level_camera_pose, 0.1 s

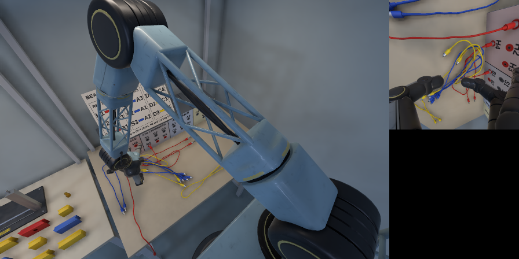R -288 822 456, 6 94 33, -32 -29 90, 35, tips 0 -34 158, 30 125 156, 0 25 160, -30 125 157. Camera 952, 0 75 67, 100 0 0
R428706364506594533468471590035t500500500i500500500m500500500r500500500

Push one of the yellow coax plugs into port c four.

R425709364506597523498477597029t500504500m500498499
